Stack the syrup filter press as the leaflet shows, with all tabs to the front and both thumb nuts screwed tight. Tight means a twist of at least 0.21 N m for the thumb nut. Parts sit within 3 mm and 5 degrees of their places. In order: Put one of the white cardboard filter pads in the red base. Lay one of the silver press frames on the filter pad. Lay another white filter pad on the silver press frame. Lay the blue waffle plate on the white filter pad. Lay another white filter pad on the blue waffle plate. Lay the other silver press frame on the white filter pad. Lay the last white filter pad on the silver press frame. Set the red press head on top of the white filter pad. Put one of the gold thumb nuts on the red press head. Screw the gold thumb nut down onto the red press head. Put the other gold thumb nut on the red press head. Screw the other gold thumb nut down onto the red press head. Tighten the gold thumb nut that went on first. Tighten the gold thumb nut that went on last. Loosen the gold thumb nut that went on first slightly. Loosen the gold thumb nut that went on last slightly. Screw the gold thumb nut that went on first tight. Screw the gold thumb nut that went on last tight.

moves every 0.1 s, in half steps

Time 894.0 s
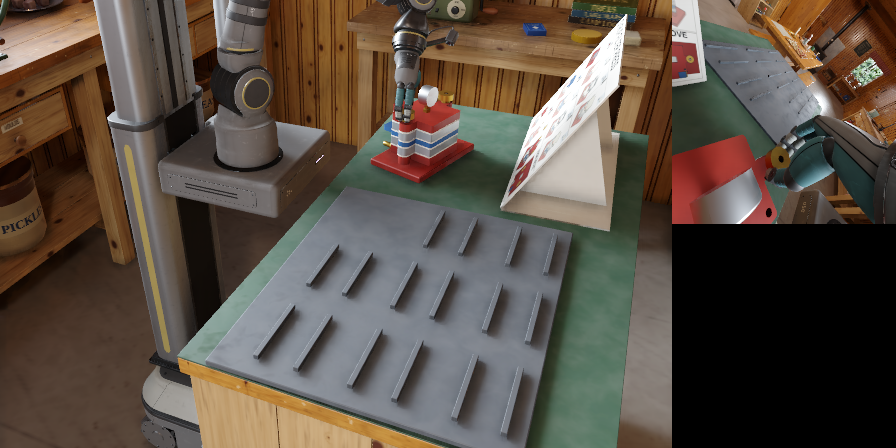C533 R534628548500600501469501405023t512521604i518557605m504557605e465559572

R502500496500564500500
R501500498500566500500
R502500496500566500500
R502500496502566501500
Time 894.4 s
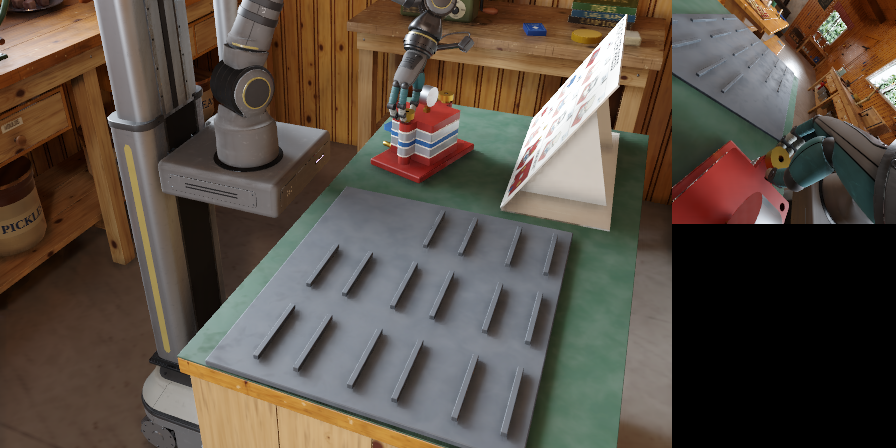C533 R534628548500600501432501427023t512521604i518557605m504557605e474562579

R502498496502564501500t505518495m499495499
R500498496502564501500
R500498496500564500500
R500498496500560500500
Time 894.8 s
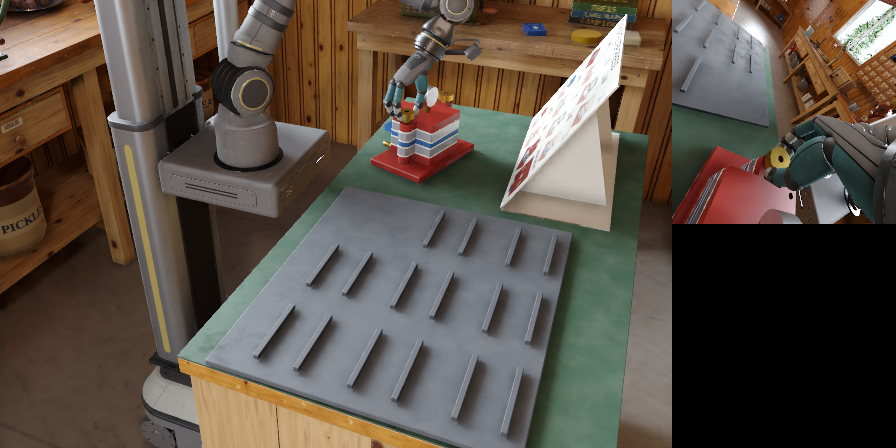C533 R534628548500600501409501458023t513521604i517557605m503556605e482566581

R500498496500554500500
R500498496500542500500
R500498496500532500500
hold
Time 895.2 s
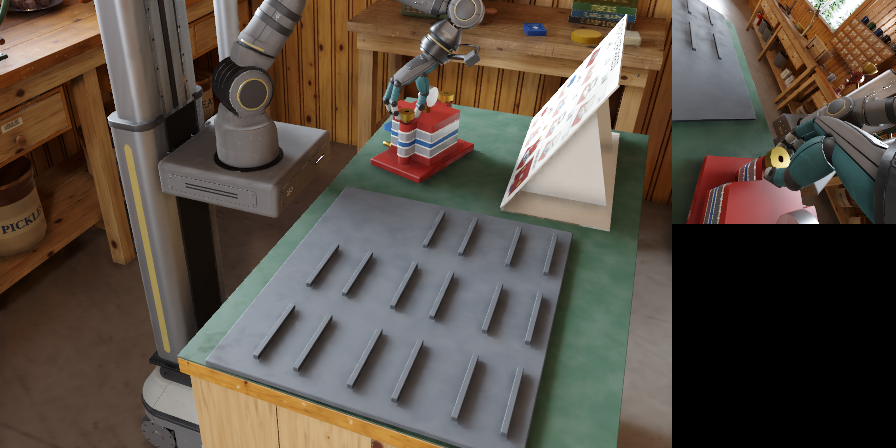C533 R534628548500600501401500484023t514521604i517557605m502556605e487569580

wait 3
Rt502516496i500488497m501497499
Rt501507499i500495499m500499500
Rt500499500i500501500m500501500
Rt500499500
Rt500498500i500502500m500502500
Rt501498500i500502500m500502500
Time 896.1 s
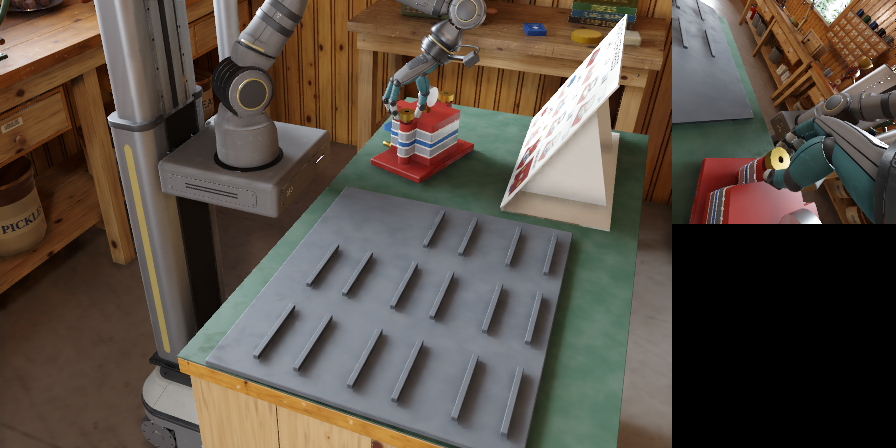C533 R534628547500600501401501487028t513519605i518560606m502558605e487569580

Rt501496500i500504500m500505500
Rt500492500i500508500m500510500
Rm501508500
Rt499495500
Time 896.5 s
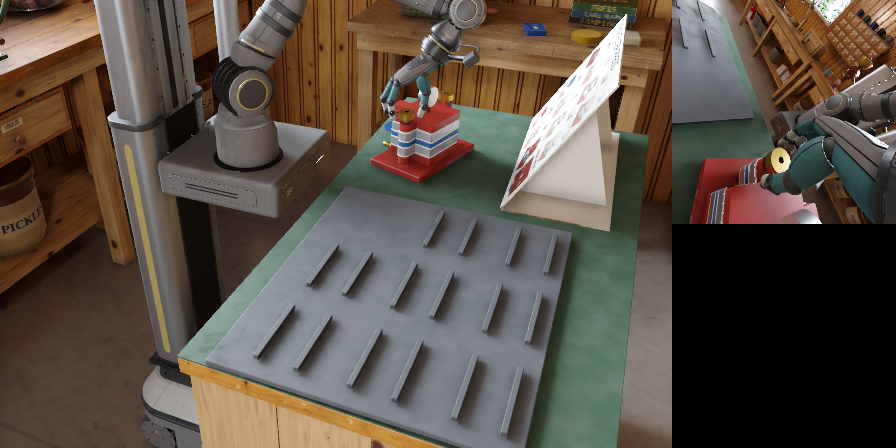C533 R534628547501600501401501487042t513512605i518567606m503567605e487569580

hold
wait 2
R499500497501492498500
R501500498501480498500
R501500498500460500500
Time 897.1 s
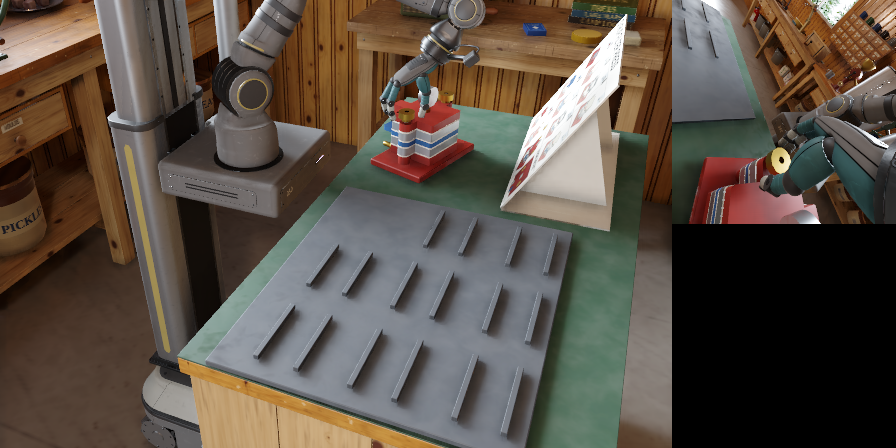C533 R534628547501600501401501485044t513511605i518568606m503567605e486568580

R501498498500444500500
R500498500500426500500
R500498500500414500500
R500498500500406500500
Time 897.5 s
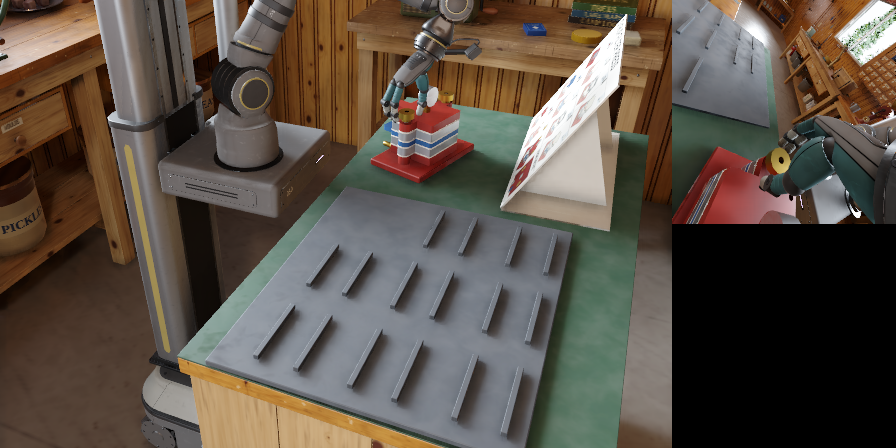C533 R534628547501600502412501453044t513511605i518568606m503567605e480565580

R501498498500404500500
R501498498500402500500
R500500500500402500500
R500500500500402500500
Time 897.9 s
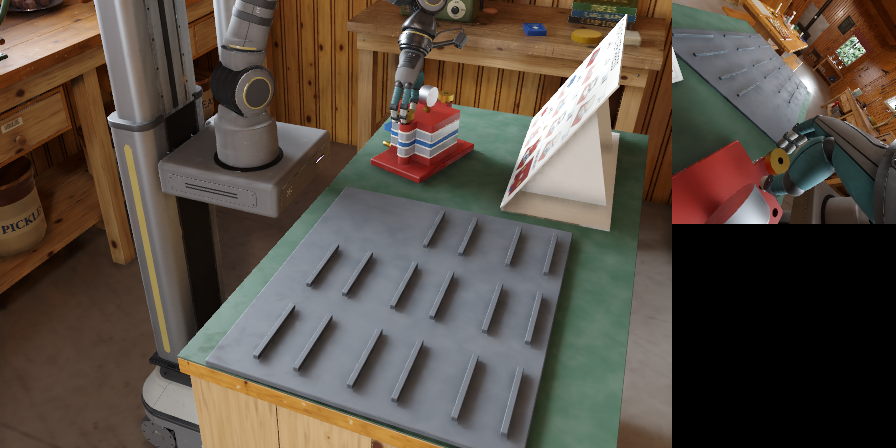C533 R534628547499600502459501409044t513511605i518568606m503567605e467559574

R500500500500404500500
R500498500500404500500
R500498500500404500500
R498500499500404500500e419510416
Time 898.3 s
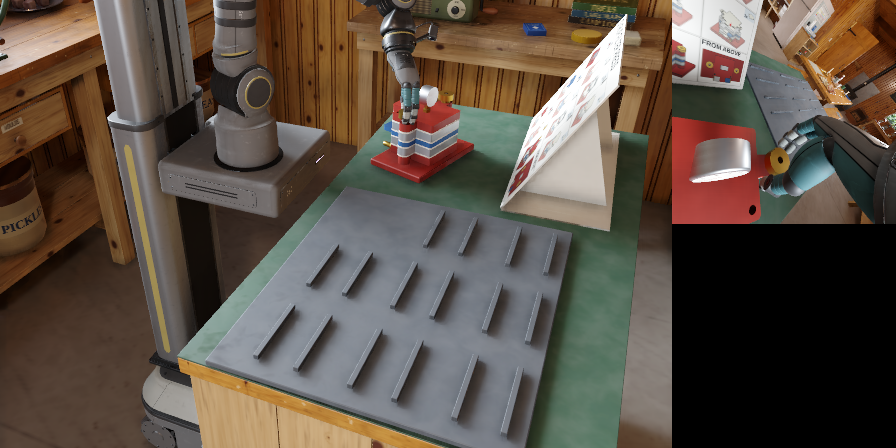C533 R535628548498600501515501401044t513511605i518568606m503567605e453558562

R498500499501404498500
R498500499501402498500
R498500499501404498500e428536416
R498500499500402500500
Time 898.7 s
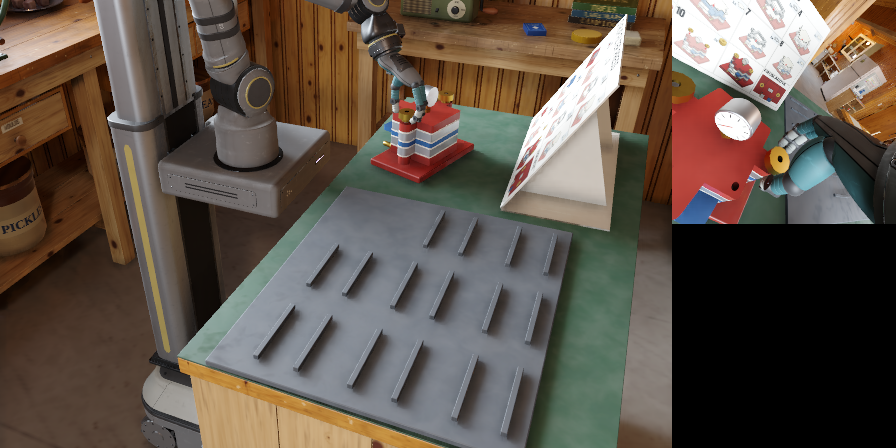C533 R534628548498600500567501426044t513511605i518568606m503567605e440562548

R501500498500404500500e448552409
R501500498500410500500
R501500498500418500500
R501500498500434500500e488556427
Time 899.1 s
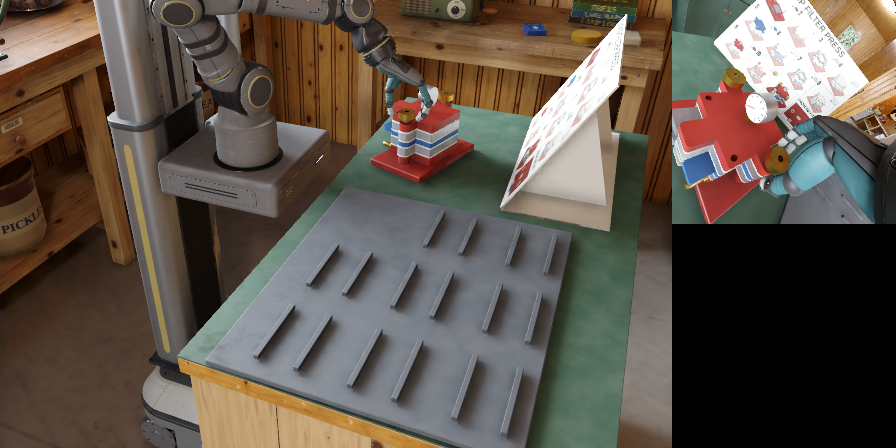C533 R534628549499600499596501471044t513511605i518568606m503567605e432571534

R503500499500450500500
R503502499500470500500
hold
hold
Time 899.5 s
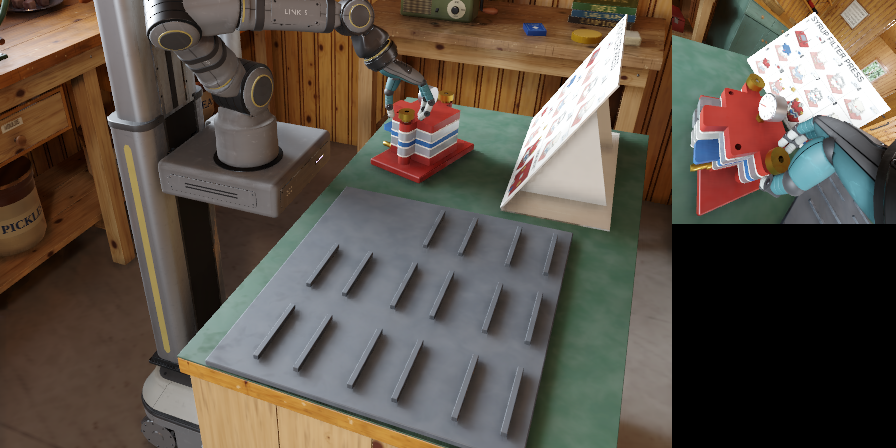C533 R534628549499600499600501494044t513511605i518568606m503567605e432577526

hold
Rt500503500i500499500m500498500
Rt500509500i500493500m500493500
Rt500513500i500488500m500488500
Rt500512500i500487500m500488500
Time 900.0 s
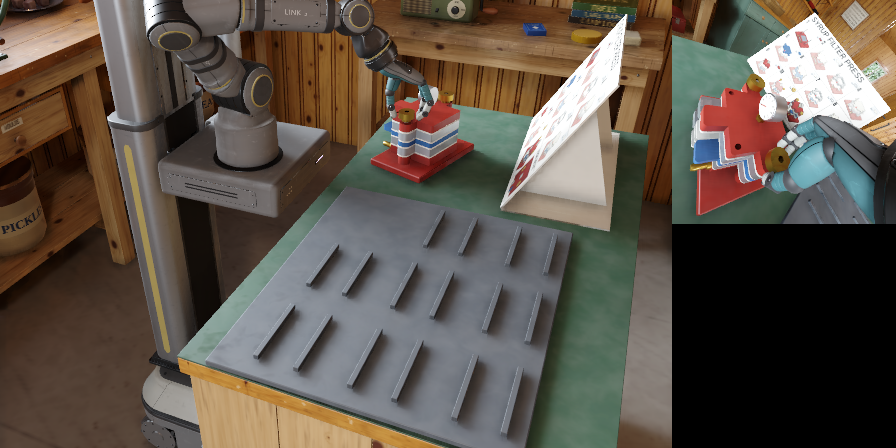C533 R534628549499600499600501494036t513515605i518564606m503564605e432577526

Rt500505499i500496499m500498499
Rt501509497i500495498m500500499
R500500500t501516495i500492497m500498498
Rt502517495i499490497m500496499
Rt502517495i499489497m500494498
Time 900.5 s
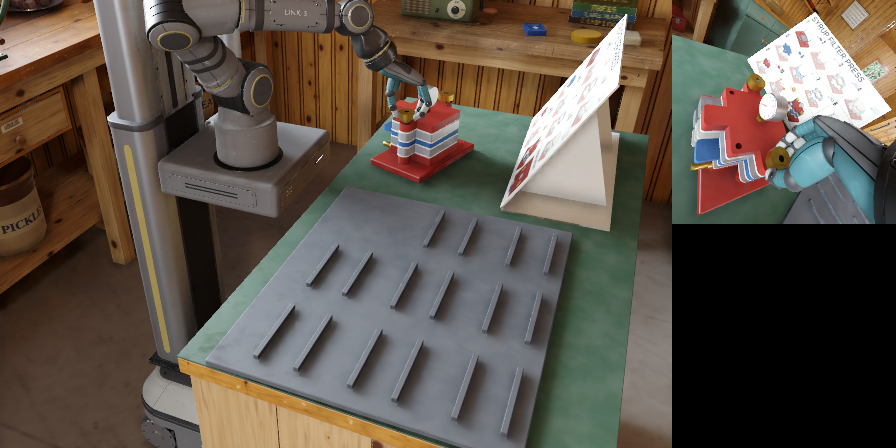C533 R534628549499600499600501494024t512521604i518558605m503558605e432577526

R503498499500504500500i499488497
R501498498500514500500
R501498498500526500500t502517495m501495499
R503498499500538500500
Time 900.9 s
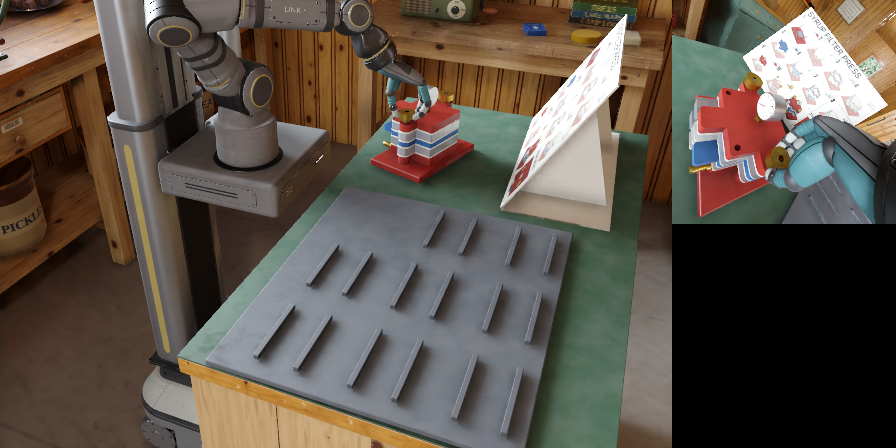C533 R534628549499600499599501488024t512521604i518558605m503557605e432575528

R503498499500550500500e509458554
R502498501500558500500
R503498499500564500500
R503498499500564500500
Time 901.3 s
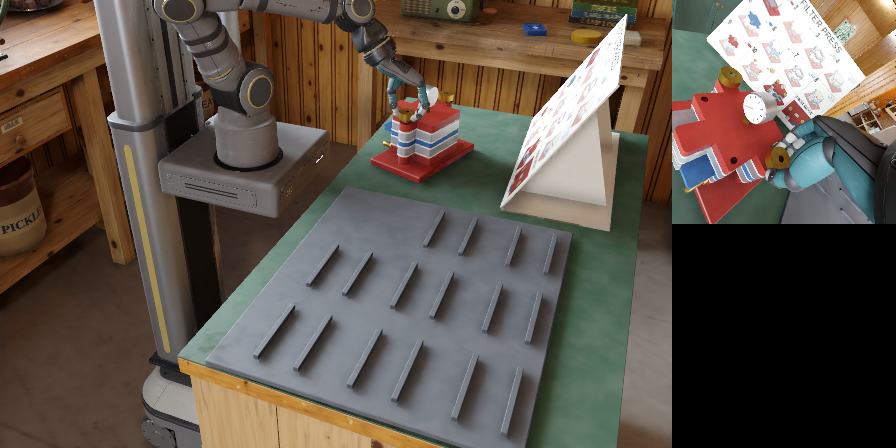C533 R534628549499600499592501462024t512521604i518558605m504557605e434567538

R503498499500566500500e535464559
R504498500500566500500
R503498499500566500500
R503498499500566500500
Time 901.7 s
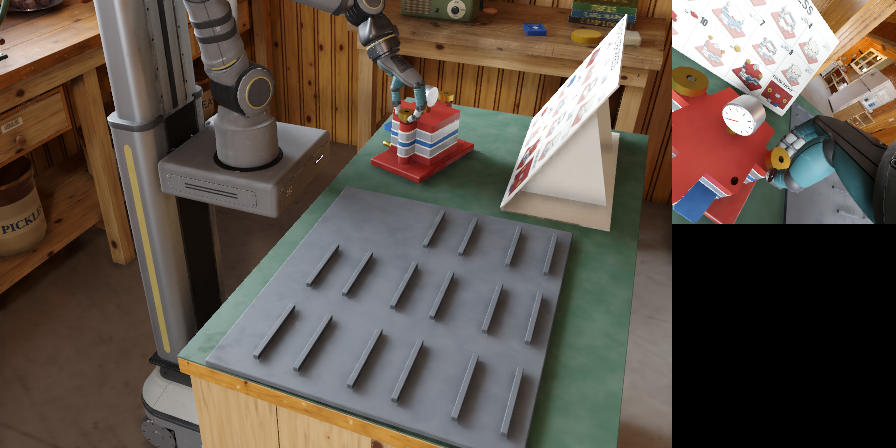C533 R534628548498600500567501426024t512521604i518558605m504557605e440562549

R501498498500566500500t504518495i500490497
R501500498500564500500
R501498498500564500500
R501498498500564500500
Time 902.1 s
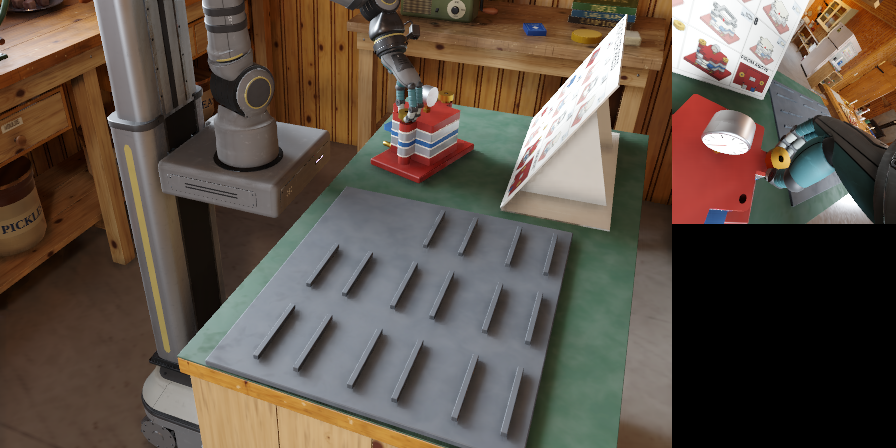C533 R534628548499600500534501406024t512521604i518558605m504557605e449558558

R501498498500566500500
R502500496500566500500
R502500496500566500500
R502500496500566500500
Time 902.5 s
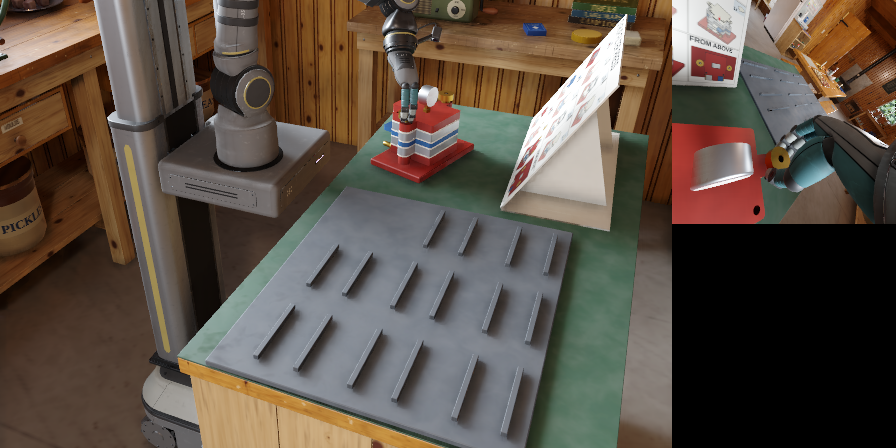C533 R534628548499600501496501400024t512521604i518558605m504557605e458558567

R502500496500566500500
R500500496500566500500
R500500496502566501500
R500500496502566501500e553518539
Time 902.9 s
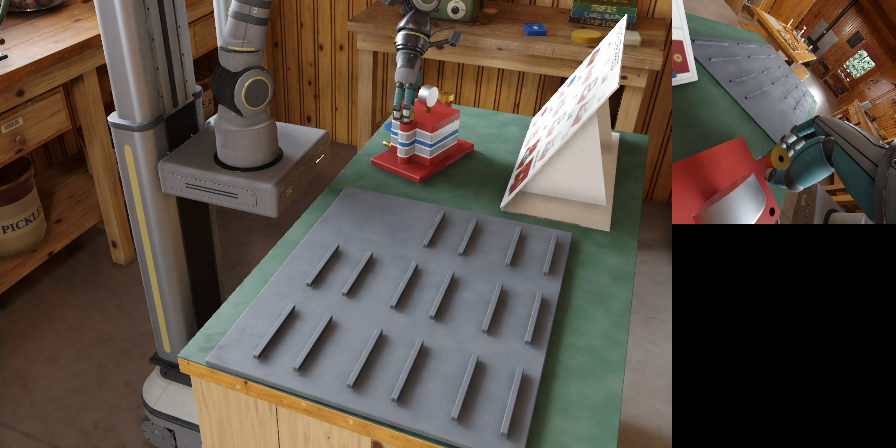C533 R534628548500600501458501409024t512521604i519558605m504557605e467559574

R500498496502564501500
R500498496500564500500t505518495
R500498496500564500500
R500498496500566500500
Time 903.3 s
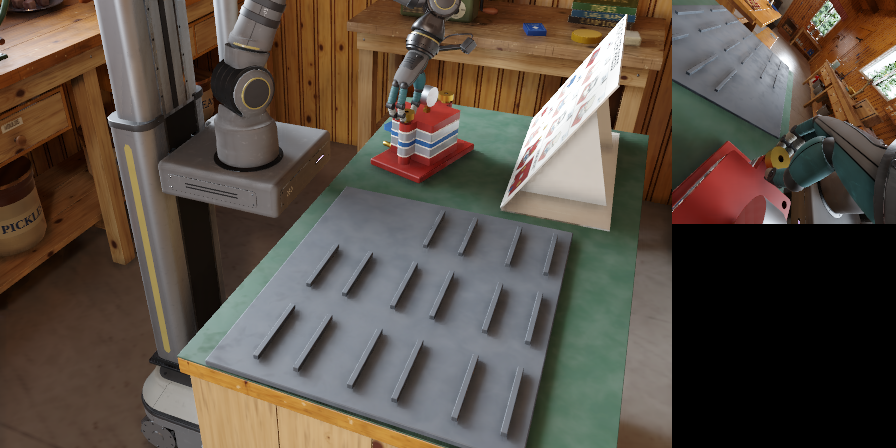C533 R534628548500600501430501428024t513521604i519558605m504557605e476563579

R498498495500566500500
R499498493500566500500
R498498495500562500500
R500498496502556501500
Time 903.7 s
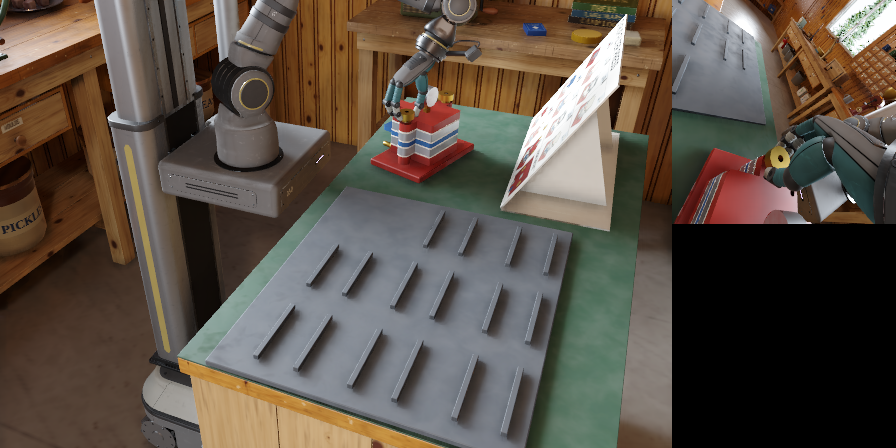C533 R534628548500600501408501460024t514521604i518558605m504557605e483567580

R498498495502544501500
R500498496503534499500
R500498496501520498500
hold
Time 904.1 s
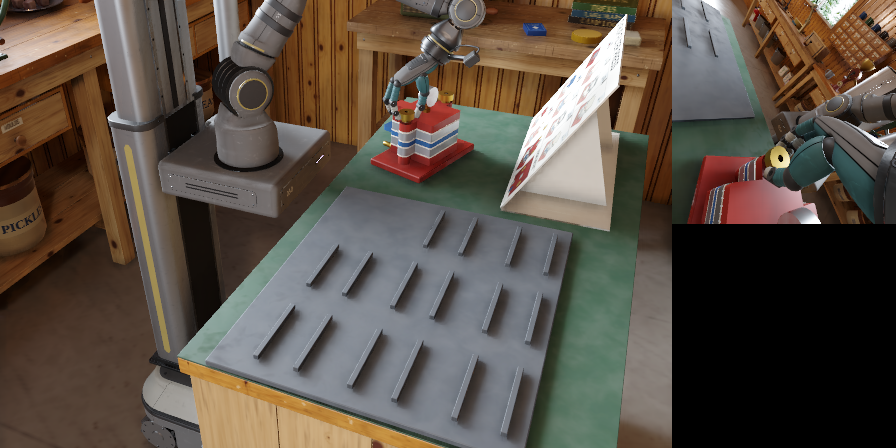C533 R534628548501600501401501486023t514521604i518558605m504557605e487569580

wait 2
R498498495500500500500t501511497i499493498m500498499
Rt500502500i500499500m500499500
Rt500499500i500501500m500501500
Rt501499500i500502500m500502500
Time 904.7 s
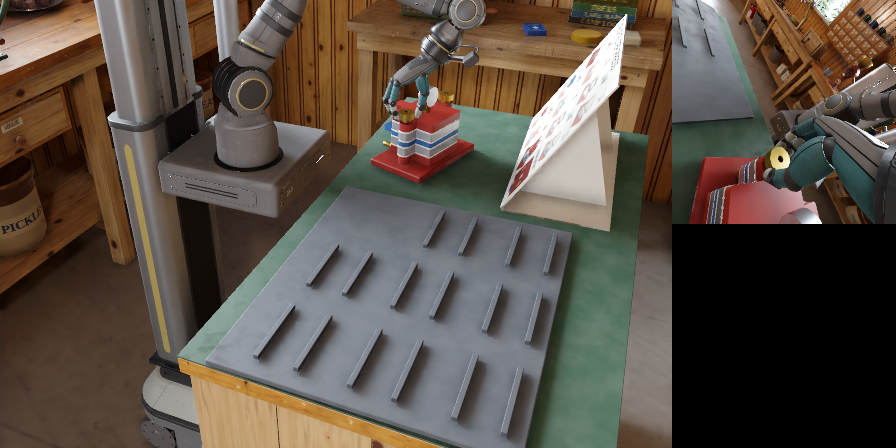C533 R534628548501600501401501488027t513519605i518559605m503558605e487569580

Rt501499500i500502500m500503500
Rt501498500i500503500m500503500
Rt500493500i500507500m500507500
Rt500491499m500508500
Rt499494500
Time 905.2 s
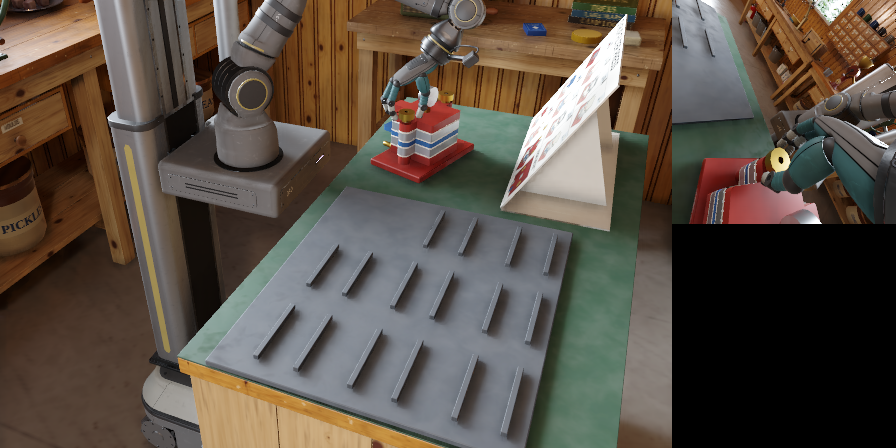C533 R533628547501600501401501488039t514513605i518565605m503564605e487569580

Ri499502500
hold
hold
R501500498500496500500t500501500i500501500
R501500498500486500500
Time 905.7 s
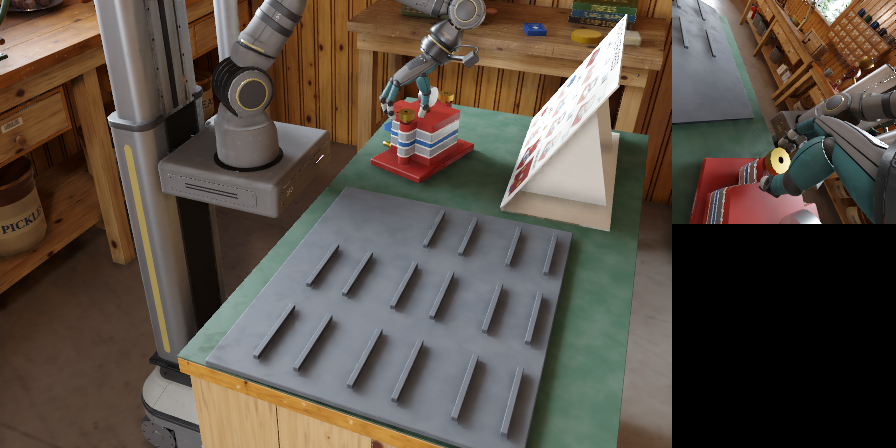C533 R534628547501600501401501486044t513511605i518567605m503568605e487569580

R501500498500470500500
R501498498500452500500
R501498498500434500500
R500498500500420500500
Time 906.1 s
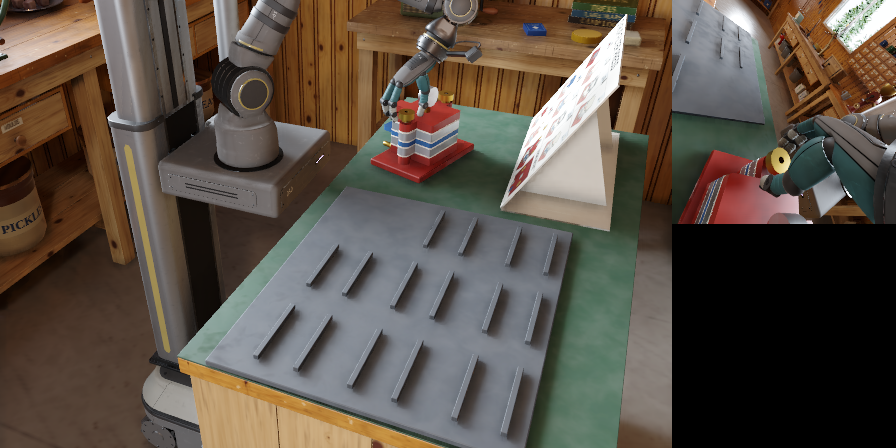C533 R534628547501600501407501464044t513511605i518568605m503568605e483567580

R500498500500410500500
R500498500500404500500
R501498498500402500500
R500500500500402500500
